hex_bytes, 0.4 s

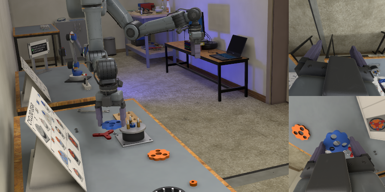R -158 516 1408, 0 100 0, -98 0 20, 81. L 246 399 2061, 0 100 0, 6 0 -100, 94. Base. Camera 1488, -2 28 96, 100 7 0

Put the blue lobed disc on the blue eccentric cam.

4016B17AE7FD804DAA3EB800800800800800800000800800800
